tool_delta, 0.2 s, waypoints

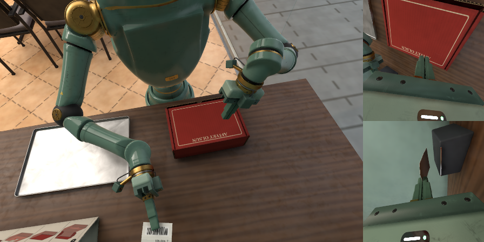R -96 553 14, 33 0 -94, 0 100 0, 0. L 118 522 321, -32 93 -18, 92 35 16, 1. Base. Camera 1482, -4 86 50, 100 5 0

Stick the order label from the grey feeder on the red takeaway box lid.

R500500500500500500501 L494501500500500500505 B494500500
